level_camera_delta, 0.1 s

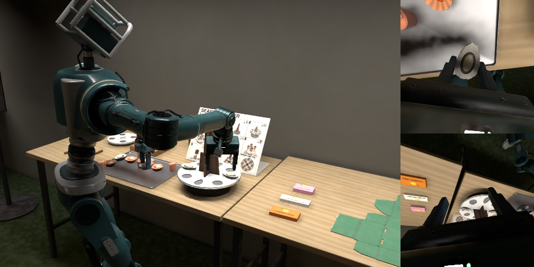R 76 532 1205, 0 95 32, -100 0 -1, 82. L -258 707 1615, 0 100 0, 59 0 -80, 44. Base. Camera 1543, 0 32 95, 100 0 0

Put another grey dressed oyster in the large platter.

R500500500500500500500 L537483475500490500497 B500500500
